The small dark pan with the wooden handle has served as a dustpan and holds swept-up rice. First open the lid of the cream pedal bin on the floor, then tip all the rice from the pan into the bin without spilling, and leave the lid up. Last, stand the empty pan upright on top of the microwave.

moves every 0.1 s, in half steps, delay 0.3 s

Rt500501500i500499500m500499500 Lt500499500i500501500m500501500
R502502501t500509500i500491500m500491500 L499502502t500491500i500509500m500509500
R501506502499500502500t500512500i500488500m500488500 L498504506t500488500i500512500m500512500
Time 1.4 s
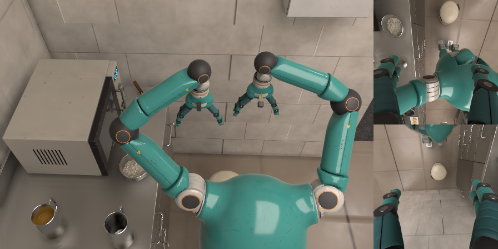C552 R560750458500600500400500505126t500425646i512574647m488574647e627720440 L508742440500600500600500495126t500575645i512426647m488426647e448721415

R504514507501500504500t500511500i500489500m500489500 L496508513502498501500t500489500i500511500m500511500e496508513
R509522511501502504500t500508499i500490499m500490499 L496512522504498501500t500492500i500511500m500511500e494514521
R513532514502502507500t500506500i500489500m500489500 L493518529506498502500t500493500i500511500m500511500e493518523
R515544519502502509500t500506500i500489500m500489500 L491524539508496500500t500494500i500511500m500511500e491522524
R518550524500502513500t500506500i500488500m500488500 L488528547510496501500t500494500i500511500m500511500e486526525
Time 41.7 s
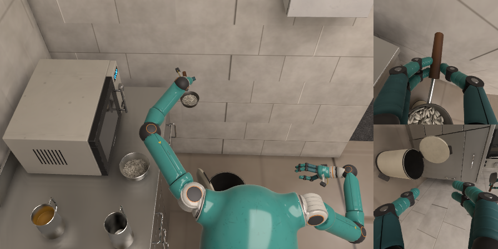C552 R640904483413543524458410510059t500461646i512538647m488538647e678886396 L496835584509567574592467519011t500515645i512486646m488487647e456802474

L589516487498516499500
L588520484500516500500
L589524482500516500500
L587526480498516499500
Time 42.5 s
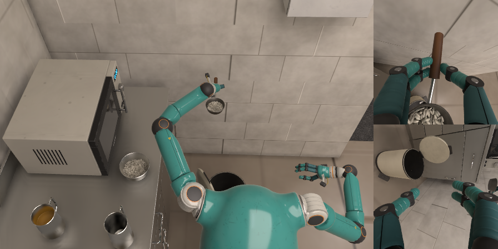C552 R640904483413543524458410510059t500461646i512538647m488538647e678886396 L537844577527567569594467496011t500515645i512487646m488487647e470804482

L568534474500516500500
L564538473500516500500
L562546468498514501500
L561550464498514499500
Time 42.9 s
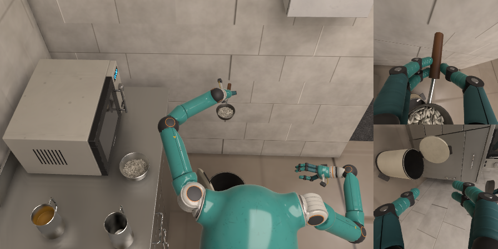C552 R640904483413543524458410510059t500461646i512538647m488538647e678886396 L553851572535567566593467484011t500515645i512487646m488487647e476806485

L557558456498514499500
L553564453498516499500
L547566453499516502500e518528510
L541570454499514502500e516532509
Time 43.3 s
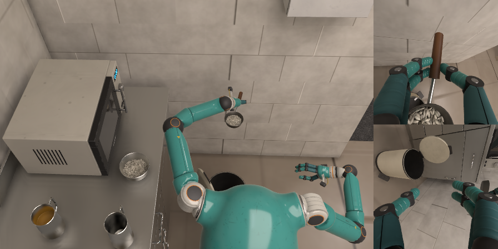C552 R640904483413543524458410510059t500461646i512538647m488538647e678886396 L565861566541567562591467476011t500515645i512487646m488487647e480810487

L534572456498514499500m500525486e512536508
L525570459498512499500e507540506
L518568466498510499500e505538504
L516570467498508501500e507544504
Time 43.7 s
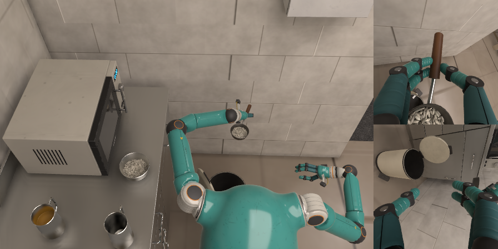C552 R640904483413543524458410510059t500461646i512538647m488538647e678886396 L576878555548567557588467465011t500515645i512487646m488487647e484819489

L512560472500506500500e506540502
L510562472498506501500e502542499
L507558475498506501500e504540499
L504556478e502538499
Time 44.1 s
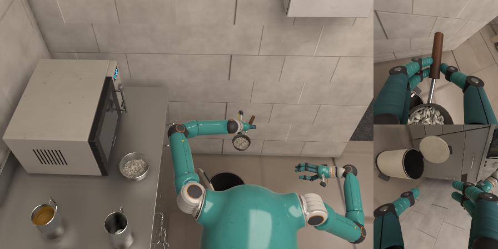C552 R640904483413543524459410510059t500461646i512538647m488538647e678886396 L580892548551567554585467460011t500515645i512487646m488487647e484828490

L504552480500504500500e502536499
L505546483500504500500e503532497
L501544484e503528497
L501536488498502499500e503524497
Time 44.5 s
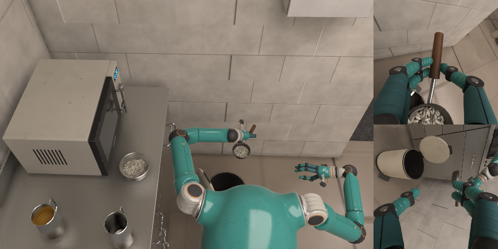C552 R640904483413543524458410510059t500461646i512538647m488538647e678886396 L581903544553567552584467457011t500515645i512487646m488487647e485835490

L501534488498504501500e503522497
L501528490e503518497
L500522492500502500500e501514496
L497516495e501510498
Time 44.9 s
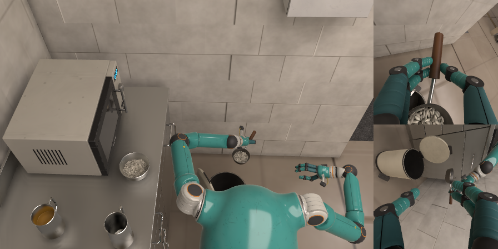C552 R640904483413543524458410510059t500461646i512538647m488538647e678886396 L582913541554567550583467455011t500515645i512487646m488487647e485844489

L499510496e501506498
L499506496e502502501
Le502498501
L498500499
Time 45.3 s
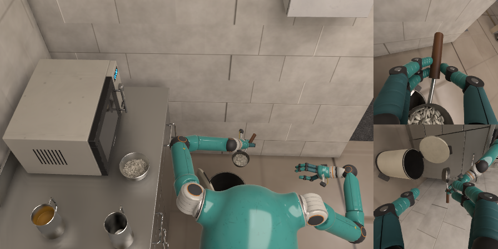C552 R640904483413543524459410510059t500461646i512538647m488538647e678886396 L582917539555567550582467454011t500515645i512487646m488487647e485847488

hold
hold
hold
hold
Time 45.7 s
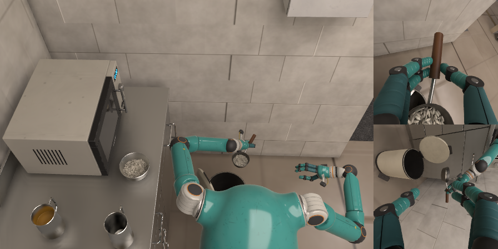C552 R640904483413543524458410510059t500461646i512538647m488538647e678886396 L582917539555567550582467454011t500515645i512487646m488487647e485847488

Lt500477489i500519492m500526485
hold
hold
hold
